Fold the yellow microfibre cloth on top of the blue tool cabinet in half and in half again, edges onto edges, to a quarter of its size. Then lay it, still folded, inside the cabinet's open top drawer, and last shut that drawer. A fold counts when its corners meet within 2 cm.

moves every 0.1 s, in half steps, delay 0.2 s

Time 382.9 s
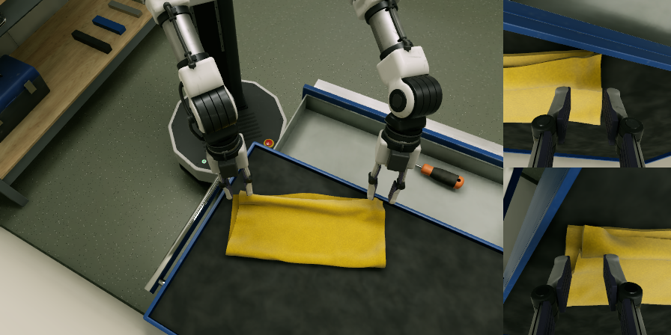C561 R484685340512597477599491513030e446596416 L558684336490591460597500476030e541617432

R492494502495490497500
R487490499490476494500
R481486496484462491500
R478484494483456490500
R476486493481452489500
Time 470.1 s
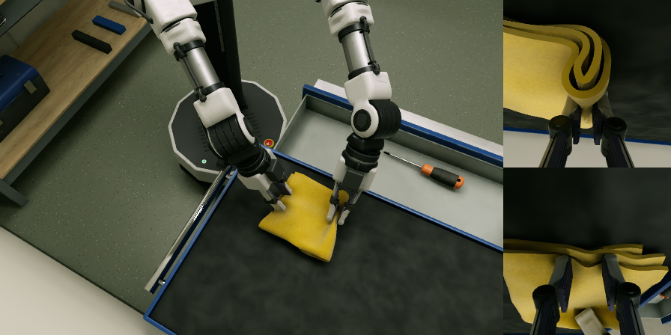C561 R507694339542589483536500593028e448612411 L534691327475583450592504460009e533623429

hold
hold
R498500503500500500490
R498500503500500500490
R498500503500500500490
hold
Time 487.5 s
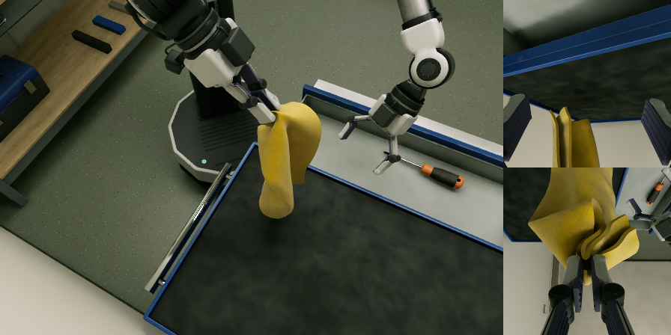C561 R500614338555580476540500592007e435578423 L547679355450579464557499418096e550600441

hold
hold
hold
hold
hold
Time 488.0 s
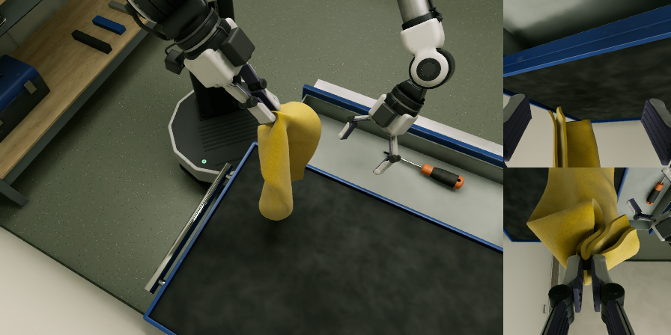C561 R500614338555580476540500592007e435578423 L547679355450579464557499418096e550600441

hold
hold
hold
hold
hold
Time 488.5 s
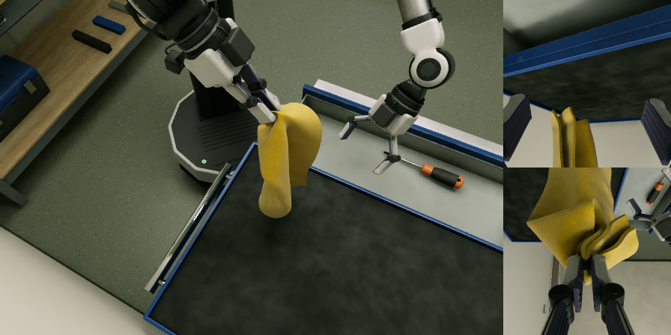C561 R500614338555580476540500592007e435578423 L547679355450579464557499418096e550600441

hold
hold
hold
hold
hold
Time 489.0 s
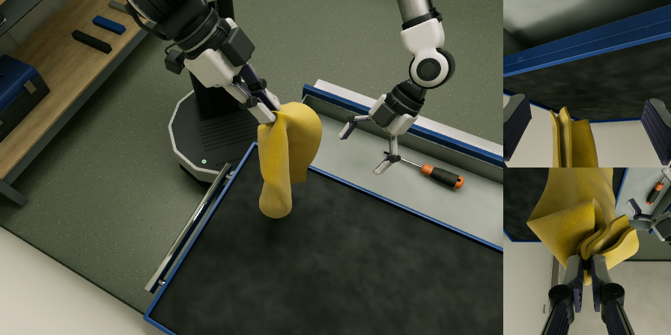C561 R500614338555580476540500592007e435578423 L547679355450579464557499418096e550600441

hold
hold
hold
hold
hold
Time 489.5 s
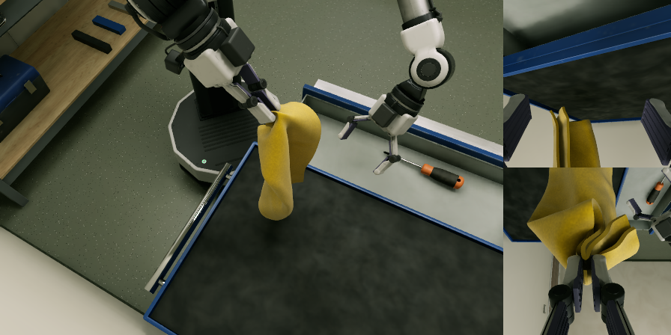C561 R500614338555580476540500592007e435578423 L547679355450579464557499418096e550600441

hold
hold
hold
hold
R504500498499502497500
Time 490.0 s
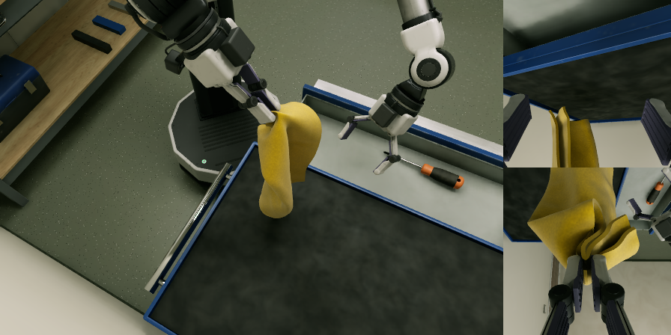C561 R500614338555580476540500592007e435578423 L547679355450579464557499418096e550600441

R512502491497504494500
R522506482496504491500
R525506477496506491500
R527510476496506491500
R527508476494506490500
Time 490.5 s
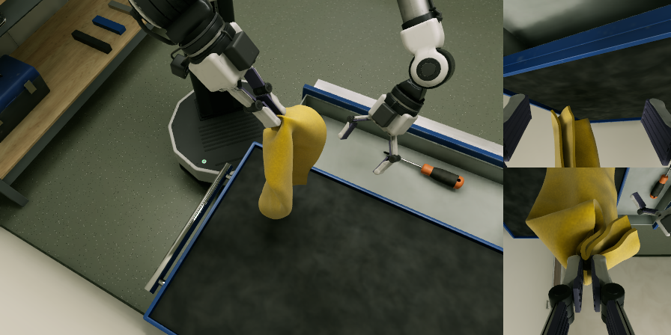C561 R502614336557578474541500591007e436581421 L547679355450579464557499418096e550600441

R529512477494506487500
R527514481494506487500
R525520484494506490500
R524522486494504490500
R522528485494504490500
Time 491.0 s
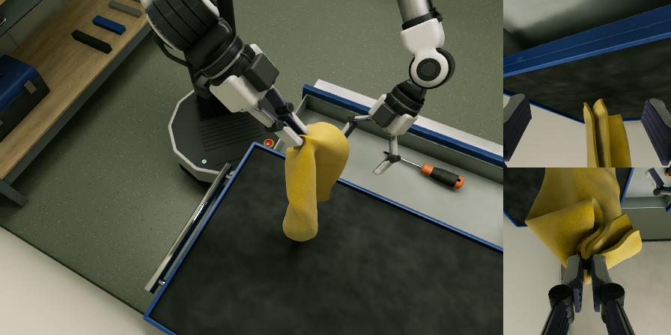C561 R510618329562572468546500589007e439589416 L547679355450579464557499418096e550599441

R521526487493504489500
R517520491
R508512498497502494500
R502506501
hold
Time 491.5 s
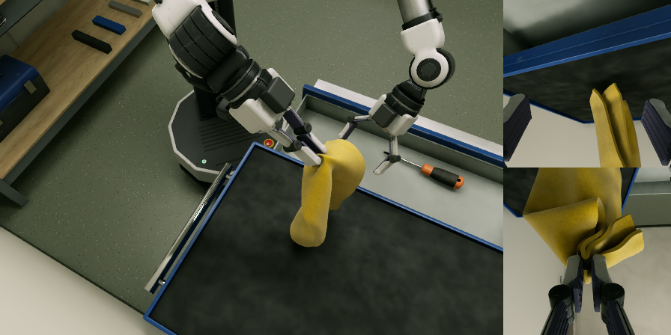C561 R517624325566565463549500587007e442595414 L547679355450579464557499418096e550599441

hold
hold
hold
hold
R493498508
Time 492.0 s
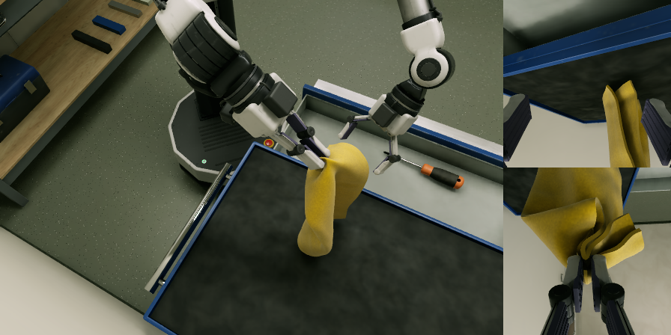C561 R518625324567564462549500587007e442596414 L547679355450579464557499418096e550599441

hold
R493500508
hold
hold
hold
